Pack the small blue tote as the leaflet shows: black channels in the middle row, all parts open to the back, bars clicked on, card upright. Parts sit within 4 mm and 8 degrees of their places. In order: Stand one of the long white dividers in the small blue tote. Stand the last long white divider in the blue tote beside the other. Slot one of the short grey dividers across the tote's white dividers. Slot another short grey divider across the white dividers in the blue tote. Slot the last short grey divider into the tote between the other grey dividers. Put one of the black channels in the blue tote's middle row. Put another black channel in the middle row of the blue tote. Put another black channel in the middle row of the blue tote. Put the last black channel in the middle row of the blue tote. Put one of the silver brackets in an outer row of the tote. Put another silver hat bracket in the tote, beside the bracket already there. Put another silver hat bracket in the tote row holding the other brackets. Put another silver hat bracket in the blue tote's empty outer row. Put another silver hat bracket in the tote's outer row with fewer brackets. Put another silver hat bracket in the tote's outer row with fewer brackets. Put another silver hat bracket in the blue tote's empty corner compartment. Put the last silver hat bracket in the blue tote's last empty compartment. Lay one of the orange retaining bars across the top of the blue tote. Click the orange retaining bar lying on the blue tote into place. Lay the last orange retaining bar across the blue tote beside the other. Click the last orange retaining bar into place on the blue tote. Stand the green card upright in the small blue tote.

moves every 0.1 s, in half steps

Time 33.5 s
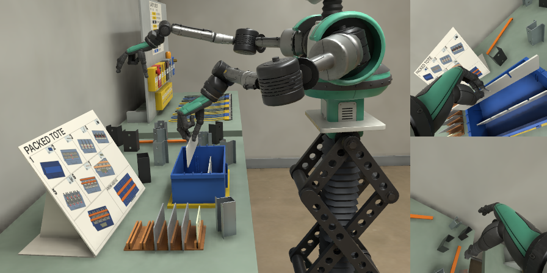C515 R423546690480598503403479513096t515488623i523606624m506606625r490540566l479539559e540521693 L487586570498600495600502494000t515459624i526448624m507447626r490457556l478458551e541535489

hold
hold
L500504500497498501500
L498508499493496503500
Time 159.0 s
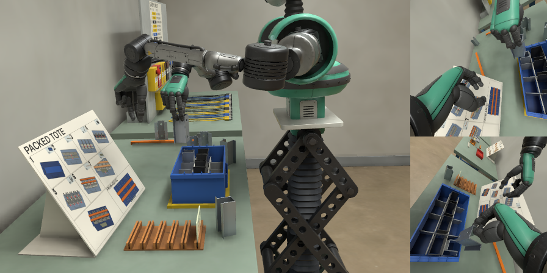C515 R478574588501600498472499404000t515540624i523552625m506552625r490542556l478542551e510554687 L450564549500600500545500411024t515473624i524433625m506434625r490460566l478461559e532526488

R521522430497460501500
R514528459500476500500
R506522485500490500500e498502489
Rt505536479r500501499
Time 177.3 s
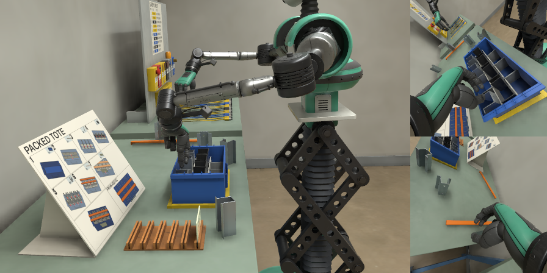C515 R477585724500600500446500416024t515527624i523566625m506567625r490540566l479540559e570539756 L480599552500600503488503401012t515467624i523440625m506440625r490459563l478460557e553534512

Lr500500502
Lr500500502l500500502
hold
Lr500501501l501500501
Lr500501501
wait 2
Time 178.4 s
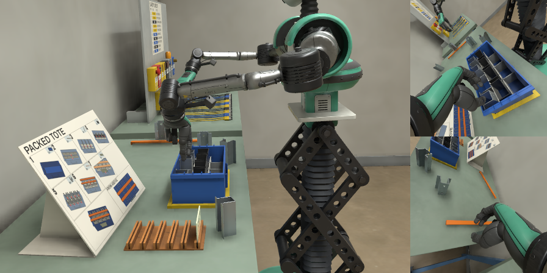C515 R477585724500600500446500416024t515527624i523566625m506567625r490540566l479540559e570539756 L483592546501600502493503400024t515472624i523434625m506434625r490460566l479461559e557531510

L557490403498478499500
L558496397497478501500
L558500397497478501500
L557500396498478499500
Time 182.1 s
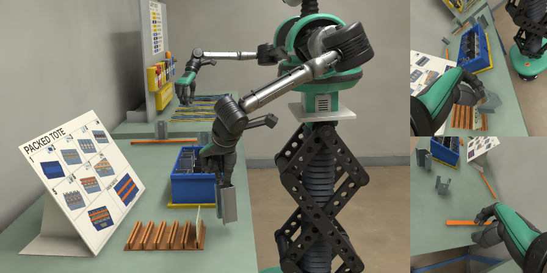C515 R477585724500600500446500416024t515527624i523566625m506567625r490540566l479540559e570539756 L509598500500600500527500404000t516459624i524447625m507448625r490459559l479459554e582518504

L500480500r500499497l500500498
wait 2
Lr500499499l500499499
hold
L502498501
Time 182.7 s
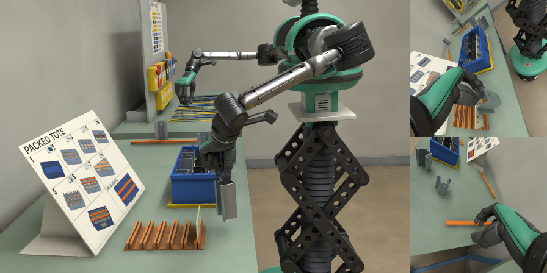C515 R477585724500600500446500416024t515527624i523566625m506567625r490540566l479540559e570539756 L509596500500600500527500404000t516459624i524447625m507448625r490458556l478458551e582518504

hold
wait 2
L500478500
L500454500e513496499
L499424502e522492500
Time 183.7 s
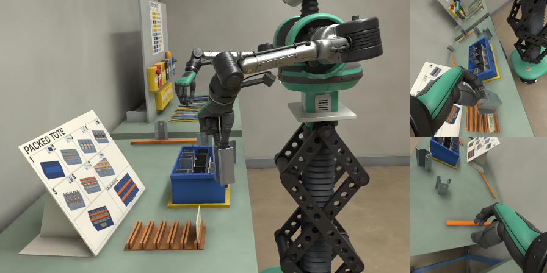C515 R477585724500600500445500416024t515527624i523566625m506567625r490540566l479540559e570539756 L508574507500600500523500403000t516459624i524447625m507448625r490458556l478458551e588515505

L493482599502522501500
L492498611500522500500
L492498611502522501500
L490498610501524503500
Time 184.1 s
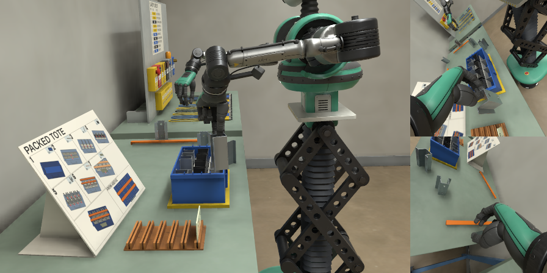C515 R477585724500600500446500416024t515527624i523566625m506567625r490540566l479540559e570539756 L506573528499600500507500400000t516459624i524447625m507448625r490458556l478458551e587515504

L492500608501524503500
L491504605502522501500
L493510595502520501500
L494522566502514501500
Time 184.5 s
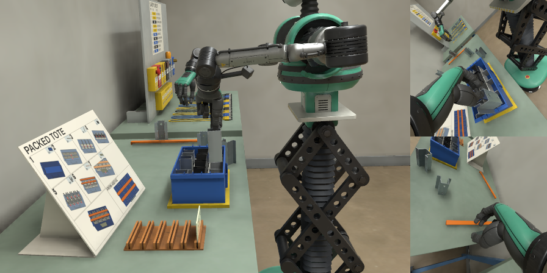C515 R477585724500600500446500416024t515527624i523566625m506567625r490540566l479540559e570539756 L505575548498600500492500400000t516459624i524447625m507448625r490458556l478458551e581518504

L498530535
L502524511
L502508501502500501500
hold
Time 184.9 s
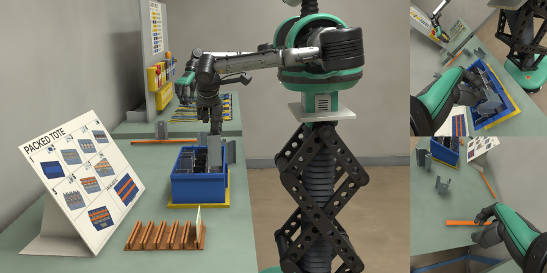C515 R477585724500600500446500416024t515527624i523566625m506567625r490540566l479540559e570539756 L505579551498600501491501400000t516459624i524447625m507448625r490458556l478458551e579519504

hold
hold
hold
hold
L500520500500502500500
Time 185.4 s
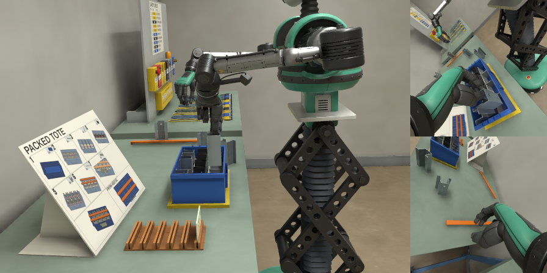C515 R477585724500600500445500416024t515527624i523566625m506567625r490540566l479540559e570539756 L505579551498600501491501400000t516459624i524447625m507448625r490458556l478458551e579519504

L502540501502504501500
L502560501
L500566500
L500570500
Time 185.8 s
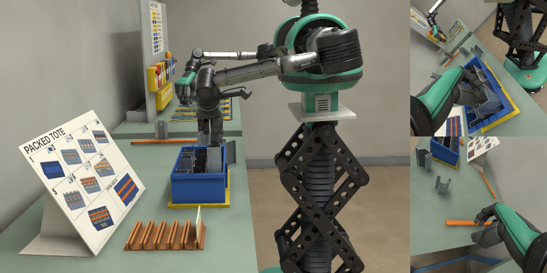C515 R477585724500600500445500416024t515527624i523566625m506567625r490540566l479540559e570539756 L505589551498600502489502401000t516459624i524447625m507448625r490458556l478458551e577521504

L500568500
L500562500
L500554500
L502540501
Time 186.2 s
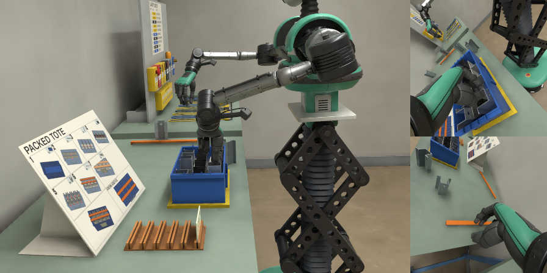C515 R477585724500600500445500416024t515527624i523566625m506567625r490540566l479540559e570539756 L505602551498600503489502401000t516459624i524447625m507448625r490458556l478458551e573524505

L500526500
L500512500
hold
L502500501
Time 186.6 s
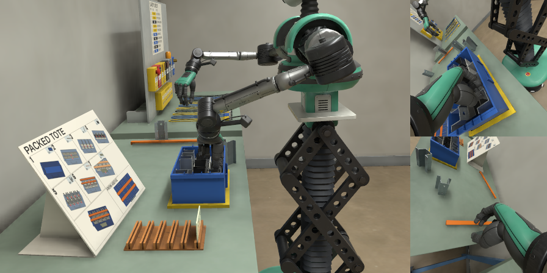C515 R477585724500600500446500416024t515527624i523566625m506567625r490540566l479540559e570539756 L504606551497600502489502401000t516459624i524447625m507448625r490458556l478458551e572525505

hold
hold
L501498498
hold
hold
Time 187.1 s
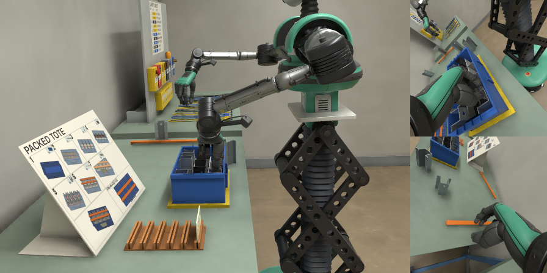C515 R477585724500600500446500416024t515527624i523566625m506567625r490540566l479540559e570539756 L505606551497600502489502401000t516459624i524447625m507448625r490458556l478458551e573525505

hold
hold
L503498499
hold
hold
L500498500
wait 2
L500500500t502480491i498509496m499510495
L500502500t499500500i500501500m500501500
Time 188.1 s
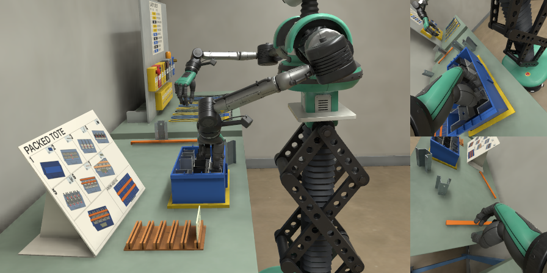C515 R477585724500600500446500416024t515527624i523566625m506567625r490540566l479540559e570539756 L505606551497600502489502401000t516460624i524447625m507448625r490458556l478458551e573525505

Lt500501500i500499500m500499500
Lt500501500i500498500m500498500
Lt500501499i500498499m500498499
Lt500502500i500497500m500497500
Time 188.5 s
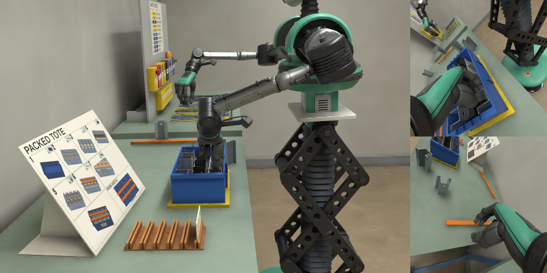C515 R477585724500600500445500416024t515527624i523566625m506567625r490540566l479540559e570539756 L505606551497600502489502401002t516462624i524445624m507445625r490458556l478458551e573525505

Lt500505500i500494500m499493500r500501504l500501501
L502496501i500493501m499494500l501502505
L502480501i500493501r500503504l500501504
L500464500t499501500m500499500r500501505l500501503
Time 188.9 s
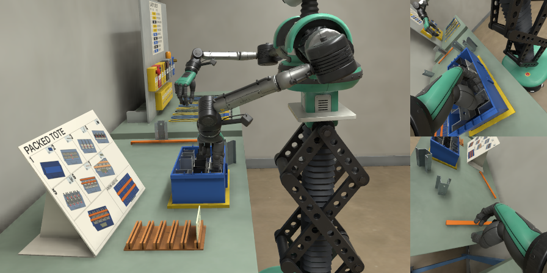C515 R477585724500600500446500416024t515527624i523566625m506567625r490540566l479540559e570539756 L505604551497600502489502401014t516467624i524437625m506439625r490460561l478460555e573525505

L500460500i500498500l500500502
L500466500i500503500r500499503
L500480500r500500502l500500502
Lr500500502
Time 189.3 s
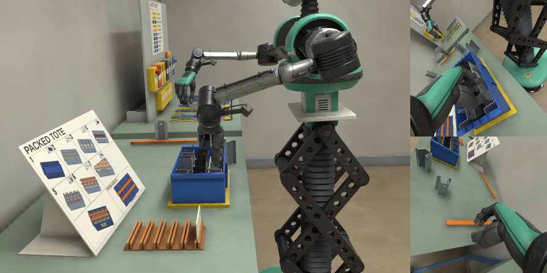C515 R477585724500600500445500416024t515527624i523566625m506567625r490540566l479540559e570539756 L505599551497600502489502401013t515467624i524439626m506439625r490460565l478460557e575523505

Ll500500502
hold
Ll501501502
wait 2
L500480510500496500500t500506500i500494500m500494500
L497460525500490500500
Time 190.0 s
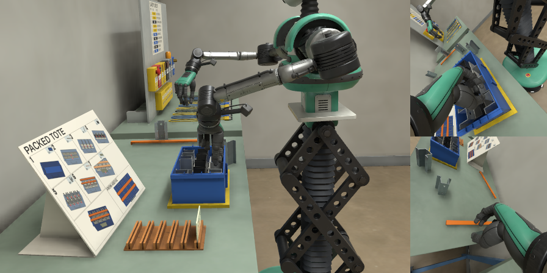C515 R477585724500600500446500416024t515527624i523566625m506567625r490540566l479540559e570539756 L505598551497600502490502401015t515468624i524438626m506438625r490460566l479461560e575523505

L492458558500476500500
L491472588500462500500
L488488610498454499500
L487496615500452500500
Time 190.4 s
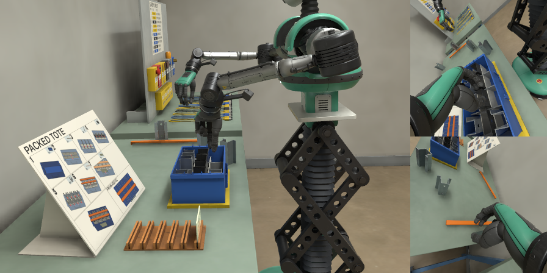C515 R477585724500600500446500416024t515527624i523566625m506567625r490540566l479540559e570539756 L503592566497600500512501401024t515473624i524434626m506433625r490460566l479461560e575522505

L485500618501450498500
L488500617503450499500
L486500619502450501500e441538515
L488498620502450501500
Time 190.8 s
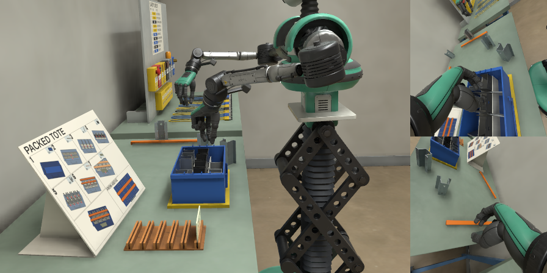C515 R477585724500600500446500416024t515527624i523566625m506567625r490540566l479540559e570539756 L500592589499600499545500410024t515473624i524434626m506433625r490460566l479461560e566529507

L485498621502450501500
L486500619500450500500
L485500618500450500500
L484498620499450502500
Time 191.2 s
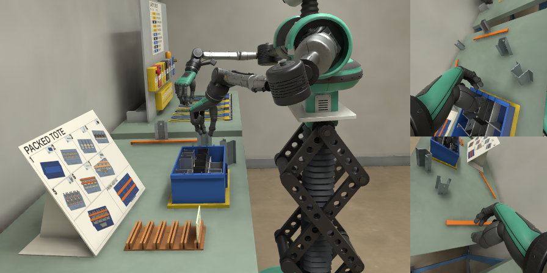C515 R477585724500600500446500416024t515527624i523566625m506567625r490540566l479540559e570539756 L498592613500600499572500430025t515473624i524434626m506433625r490460566l479461560e547541517

L486500619501450503500e398566614
L486500619499448502500e405558629
L486500619500448500500e416548644
L486500619500450500500e431540654
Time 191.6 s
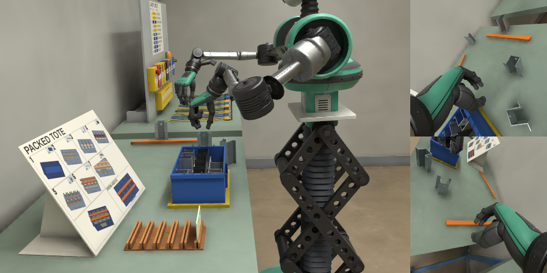C515 R477585724500600500445500416024t515527624i523566625m506567625r490540566l479540559e570539756 L494591636500600499591500459025t515473624i524434626m506433625r490460566l479461560e528553542

L488502617500450500500e448530658
L488502617500450500500e463522661
L488510613500452500500e482514655
L492524601497458501500
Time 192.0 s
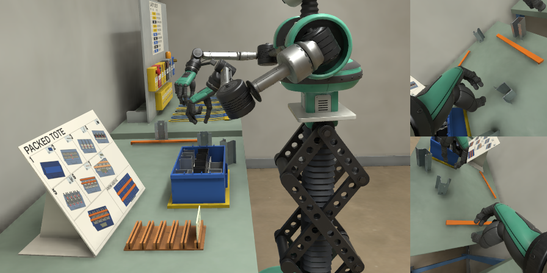C515 R477585724500600500446500416024t515527624i523566625m506567625r490540566l479540559e570539756 L492592659501600500600499492025t515473624i524434626m506433625r490460566l479461560e520558572

L494536569497470501500
L497544537499484502500
L498532511
hold
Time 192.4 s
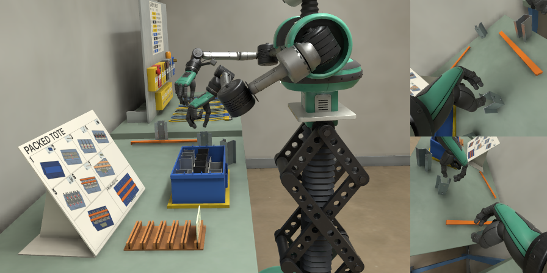C515 R477585724500600500445500416024t515527624i523566625m506567625r490540566l479540559e570539756 L491599669500600499600500506025t515473624i524434626m506433625r490460566l479461560e522560586

hold
hold
hold
hold
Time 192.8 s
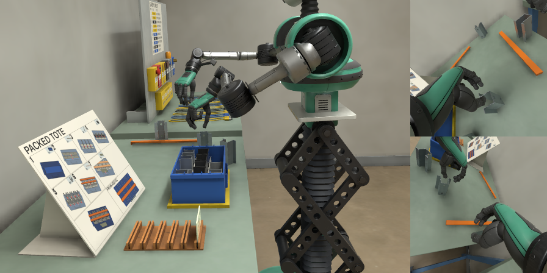C515 R477585724500600500446500416024t515527624i523566625m506567625r490540566l479540559e570539756 L491599669500600499600500506025t515473624i524434626m506433625r490460566l479461560e522560586

hold
hold
L500514500t500496500i500506500m500505500
L500528500
L502540501t500496500i500506500m500505500
